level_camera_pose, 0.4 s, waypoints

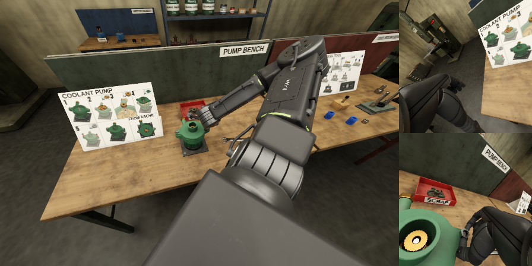R 43 478 480, -12 98 14, 45 -7 89, 8, tips 14 24 90, 15 52 92, 6 38 53, -9 35 47, -18 35 42. L -476 293 121, 0 100 0, 83 0 -56, 81, tips 13 10 103, 18 -89 104, 3 -90 105, -11 -90 102, -24 -88 86. Base. Head -56 48. Camera 599, 0 74 67, 100 0 0
R511620370488598514545493589008t500500500i500500500m500500500r500500500l500500500 L381573280500600500583500444081t500500500i500500500m500500500r500500500l500500500 B500500500 E500500

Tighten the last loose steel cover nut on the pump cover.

R510620370488599505478493597015t500496500i499507499m500499506r500499503l500499503 E501500
